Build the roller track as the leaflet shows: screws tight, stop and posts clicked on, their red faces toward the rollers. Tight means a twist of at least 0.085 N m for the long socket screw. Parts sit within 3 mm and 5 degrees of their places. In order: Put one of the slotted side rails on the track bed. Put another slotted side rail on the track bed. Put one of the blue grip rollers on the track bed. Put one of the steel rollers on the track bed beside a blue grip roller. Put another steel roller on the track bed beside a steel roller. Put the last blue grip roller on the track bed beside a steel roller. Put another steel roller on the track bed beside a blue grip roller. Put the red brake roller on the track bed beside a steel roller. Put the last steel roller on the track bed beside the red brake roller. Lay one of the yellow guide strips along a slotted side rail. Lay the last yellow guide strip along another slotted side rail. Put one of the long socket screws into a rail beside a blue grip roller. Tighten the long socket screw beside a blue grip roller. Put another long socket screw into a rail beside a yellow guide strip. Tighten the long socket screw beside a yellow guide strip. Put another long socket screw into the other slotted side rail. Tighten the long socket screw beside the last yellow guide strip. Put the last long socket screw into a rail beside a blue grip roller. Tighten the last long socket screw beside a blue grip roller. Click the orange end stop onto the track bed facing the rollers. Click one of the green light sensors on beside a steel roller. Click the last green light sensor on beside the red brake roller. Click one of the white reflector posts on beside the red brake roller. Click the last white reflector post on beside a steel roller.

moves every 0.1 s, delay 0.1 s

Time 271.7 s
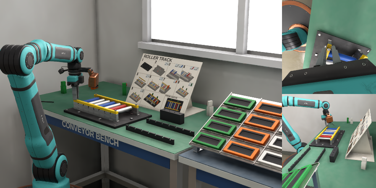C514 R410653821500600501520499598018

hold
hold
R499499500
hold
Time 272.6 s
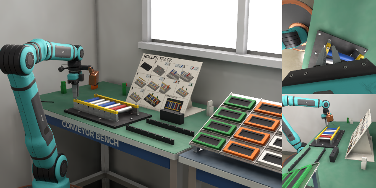C514 R411649822500600501518499598018

R506487560500503500500
R507493572500504500522
R508498577500505500500
R508500578500506500520
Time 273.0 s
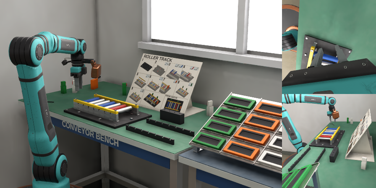C514 R413644842500600500521500598040

R508501578500506500500
R507501577501505500514
R508501577501505500500
R508501577501505500500
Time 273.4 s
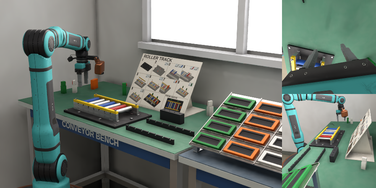C514 R415645869500600500528500596074

R508500577500506500500
R508501577500506500500
R508500577501505500500
R508501577501505500500
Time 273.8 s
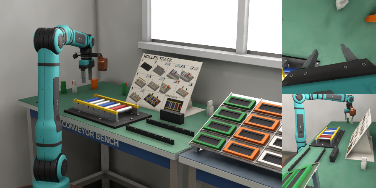C514 R417645896500600499534501594074

R508500577501505500500
R508501576501506500500
R508501575501505500500
R508503570501504500500
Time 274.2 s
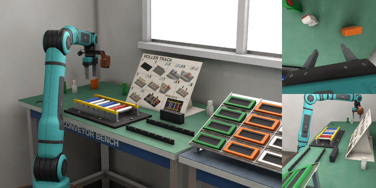C514 R420646923500600500540500592074

R506505558
R504506542501502500500
R502503523
hold
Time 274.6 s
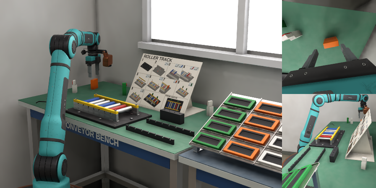C514 R421648943500600500543500590074

R500499501
hold
hold
hold
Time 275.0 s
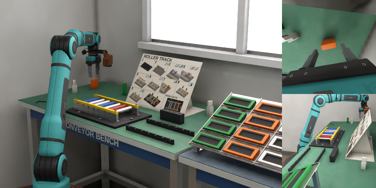C514 R422649944500600500543500590074

hold
R500497498
hold
hold
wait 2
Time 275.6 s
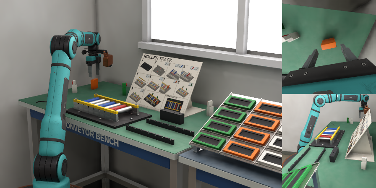C514 R422648944500600500543500590074

R499507498500499500500
R499516498
R499524498
R499526498
R499524498
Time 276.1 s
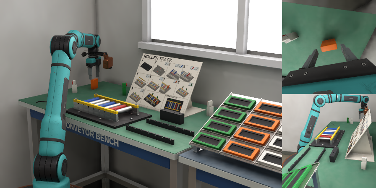C514 R422653944500600500542500591074

R500521498
R500513499
hold
hold
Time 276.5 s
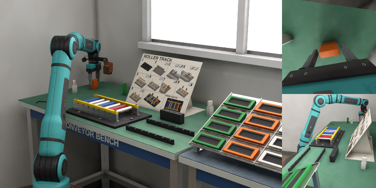C514 R422661944500600500542500591074

hold
R499498499500500500460
R500498499500500500460
R500498499500500500460
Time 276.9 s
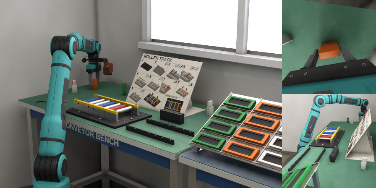C514 R422661944500600500542500591058

R500498499500500500490
R499498499500500500490
R499498499500500500490
hold
hold
R500498498
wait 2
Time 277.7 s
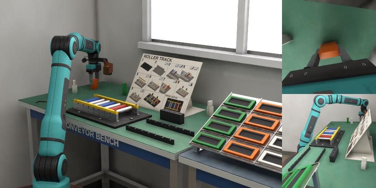C514 R422661944500600500542500591055

hold
R501488495
R503478488500498500500
R510470470500494500500
R516470451500488500500
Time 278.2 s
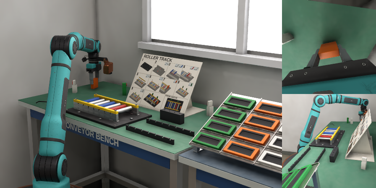C514 R422659943500600500542500591055

R522474434500479500500
R525478426500471499500
R526482423500464499500
R527484422500462499500
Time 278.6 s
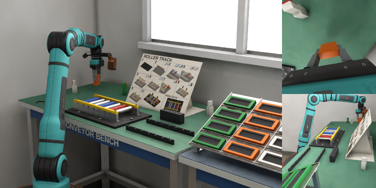C514 R429650924500600500522500598055

R526486421499461500500
R526486421499461500500
R526488421499461500500
R527488421500461499500
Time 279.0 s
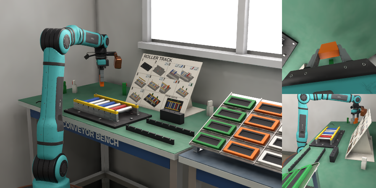C514 R439646897500600500476500597055

R527489420500461499500
R527489420500461499500
R527490420499461500500
R527491421499460500500
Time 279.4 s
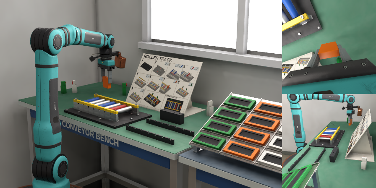C514 R449642870500600501435500576055

R527492421499460500500
R527492421500461499500
R527493421500461499500
R527493420499461499500
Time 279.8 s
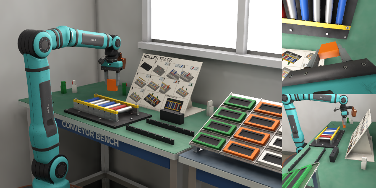C514 R458640844500600500407500537055

R527494421499461500500
R527495421499461500500
R527496421499461499500
R527498420499461499500
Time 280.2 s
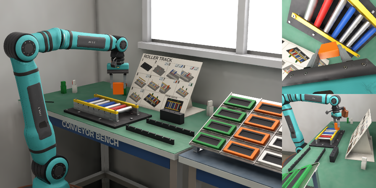C514 R468638817499600501400499491055

R527501420498461499500
R527507422498462499500
R526517428498468499500
R522527437498475499500
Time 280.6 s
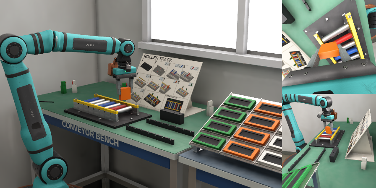C514 R478639790500600501415500447055

R516533455498485500500
R509533473499492500500
R504523488
hold
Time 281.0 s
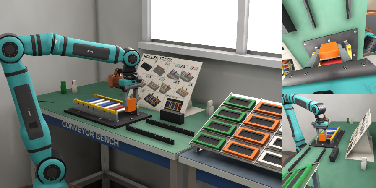C514 R484649773500600500430500429055

hold
hold
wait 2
R500499501
hold
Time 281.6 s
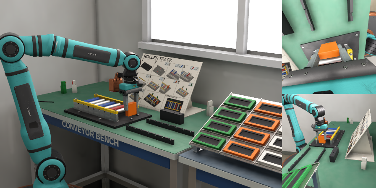C514 R485652772500600500430500429055

hold
R499499500
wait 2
R499504500
R499509500
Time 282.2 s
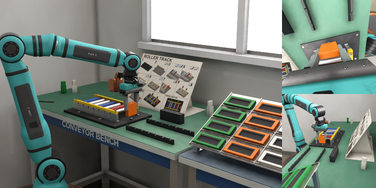C514 R485652772500600500430500429055

R499512500
R500510499
R500508499
R499507499
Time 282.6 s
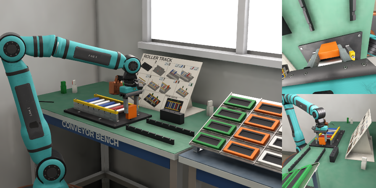C514 R485656772500600500430500429055

hold
R499502500
hold
hold
R499502500
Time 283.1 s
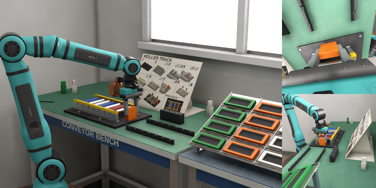C514 R485658772500600500430500429055

R499505500
R499507500
R499508500
hold
hold
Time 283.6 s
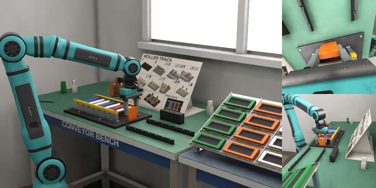C514 R485658772500600500430500429055

R499502500
R499497500
R499496500
hold
hold
R499498500500500500510
R499499500500500500509
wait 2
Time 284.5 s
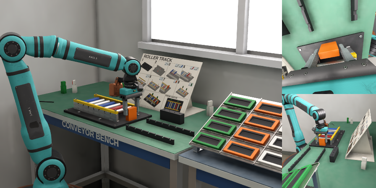C514 R485658772500600500430500429064

hold
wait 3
R499487499
R499475500
R495465505
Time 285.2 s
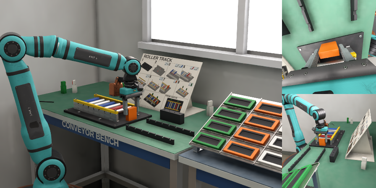C514 R485658772500600500430500429064

R490464513500499500500
R478469530500495500500
R467475545500490500500
R457483557500484500500
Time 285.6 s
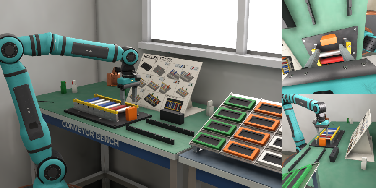C514 R482646776500600500431500428064

R453487562500479500496
R452491564501476500500
R452493564501475500494
R453495564501475501500
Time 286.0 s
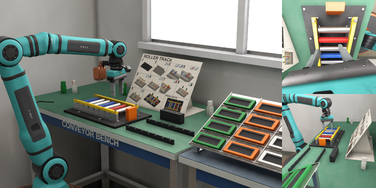C514 R465641799501600499451500413054

R452495564501475501495
R452496565501474501500
R450497566501474501495
R450497567501473501500
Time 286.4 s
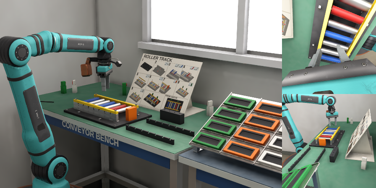C514 R449640821501600499479499402044

R450498568501473501500
R450499568501473501500
R449500568501474501500
R449500568500474501500
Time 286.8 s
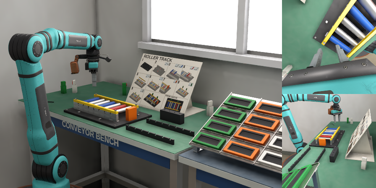C514 R431639844501600499511499401044

R449500568500473501500
R450501569501473501500
R450503568501473501500
R450503568501474501500
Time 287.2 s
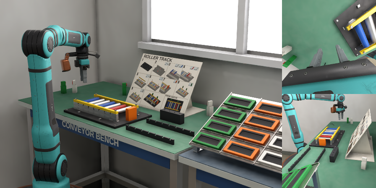C514 R414639867501600499541499409044

R450504567500473501500
R451505567500474501500
R451506567501474501500
R451506566501476501500
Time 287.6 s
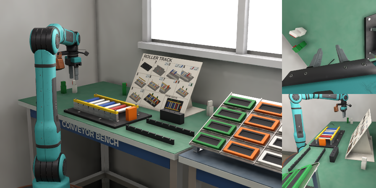C514 R397641889501600499567499426044

R452507565501480501500
R459508556501486501500
R468510544501492500500
R480507526
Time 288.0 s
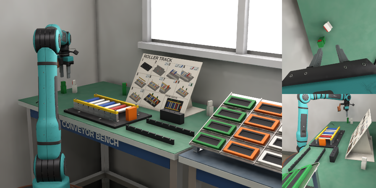C514 R381644911500600500582499442044

R490504512
hold
hold
hold
hold
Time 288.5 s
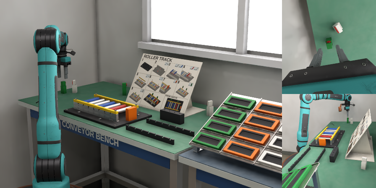C514 R377645915501600500583500444044

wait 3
R501508498500501500500
R501519498500502501500
R501528498
R500530498
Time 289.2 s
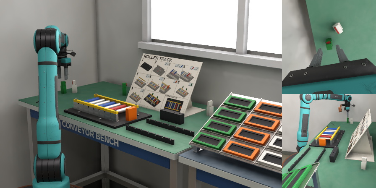C514 R377647915501600500582500443044

R499528499
R499525498
R499516499
hold
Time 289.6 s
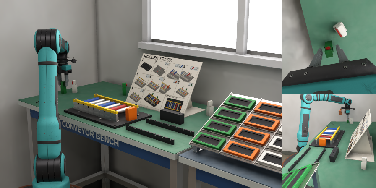C514 R377658915500600500582500442044

R500500499
hold
hold
R499499499500500500460
R499498499500500499460
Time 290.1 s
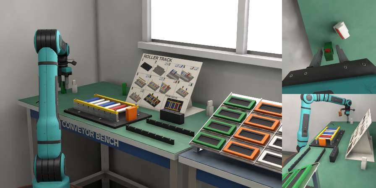C514 R377661915500600500582500442044

R499498499500500499463
hold
hold
hold
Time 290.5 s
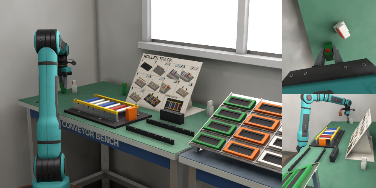C514 R377661915500600500582500442025

R503486496500502500500
R508474490500506500500
R521463477500522500500
R533461464500539500500
R544465454500555500500
